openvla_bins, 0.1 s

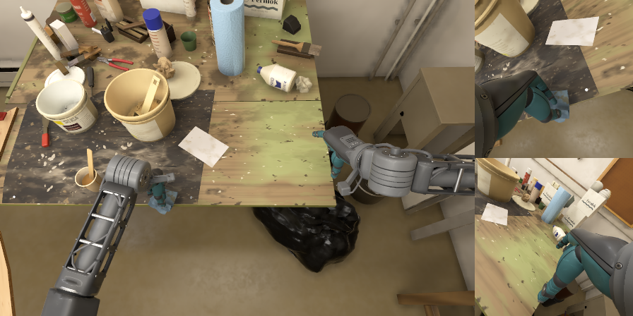R 226 -12 727, -4 27 96, -34 -91 24, 72, tips 15 -13 123, 15 106 124, 6 43 74, -10 40 66. L -214 119 807, 11 77 62, 17 60 -78, 5, tips 15 -32 124, 15 -61 126, 6 -44 74, -10 -40 66. Base. Camera 1587, -4 -46 -89

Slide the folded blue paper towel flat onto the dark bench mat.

128 128 128 128 128 128 191 128 128 128 128 128 128 128 128 128 128 128 128 129 128 128 128 121 117 18 128 128 128 128 128 128 128 128 128 128 128 128 128 128 128
